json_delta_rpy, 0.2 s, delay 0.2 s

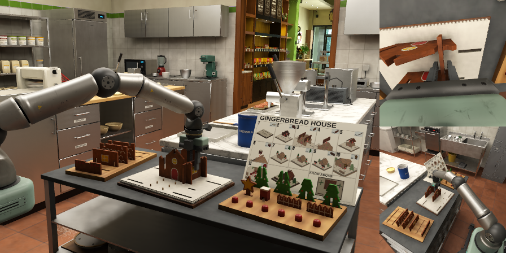R 648 -352 78, 0 0 -100, -10 -99 0, 22. Base. Camera -559 -1045 525, 84 50 -20, 51 -86 1

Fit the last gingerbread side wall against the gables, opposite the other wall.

{"arm": {"position": {"x": 0.6, "y": 1.9, "z": 23.8}, "rotation": {"roll": 0.0, "pitch": 0.0, "yaw": 1.5}}}
